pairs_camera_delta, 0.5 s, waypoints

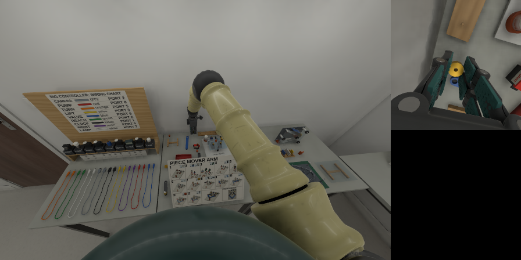R -19 9 1114, 0 70 71, 15 70 -69, 22. Base. Head -5 45. Camera 853, 0 -71 -71

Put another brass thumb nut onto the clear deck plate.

position x=+12 y=-23 z=-43 rotation rx=-0.6 ry=-22.9 rz=-23.4 grip=-22 | base forward=+0 left=+0 turn_left=+0.0
